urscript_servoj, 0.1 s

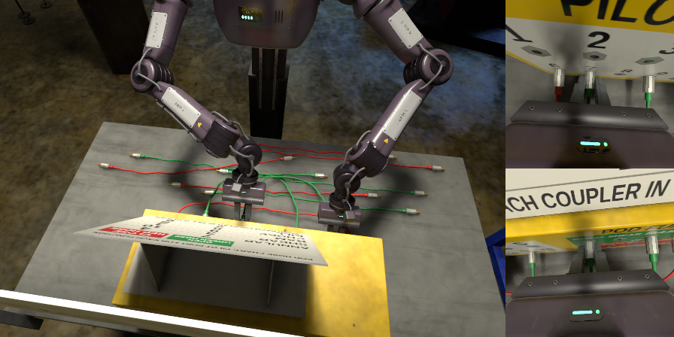R joints 52 15 -69 78 -49 -61 -67, 596 9 142, 56 0 -83, 1 -100 0, 16. L joints 42 51 -70 85 -29 -35 -87, 591 275 66, 56 0 -83, 0 -100 0, 16. Torso joints 868. Base. Camera 936 102 956, -54 -9 -84, -15 99 -1
servoj([0.9001, 0.2547, -1.2056, 1.3634, -0.8582, -1.0718, -1.1633]) # right
rq_move(217) # right
servoj([0.7292, 0.8954, -1.2141, 1.4918, -0.4998, -0.6040, -1.5112]) # left
rq_move(217) # left
set_torso([0.868])
set_base([0.000, 0.000, 0.0000])

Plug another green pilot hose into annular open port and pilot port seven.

servoj([0.9015, 0.2533, -1.2041, 1.3591, -0.8593, -1.0700, -1.1656]) # right
rq_move(192) # right
servoj([0.7283, 0.8958, -1.2137, 1.4932, -0.5003, -0.6039, -1.5100]) # left
rq_move(192) # left
